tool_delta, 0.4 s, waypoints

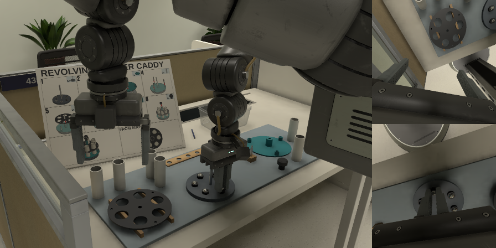R 103 479 731, 1 100 0, -82 0 -58, 11. L -130 314 567, 0 100 0, 100 0 0, 110. Base. Camera 1268, 1 39 92, 100 -3 0

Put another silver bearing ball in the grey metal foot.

R500500500500500500515 L500501499 B500500499
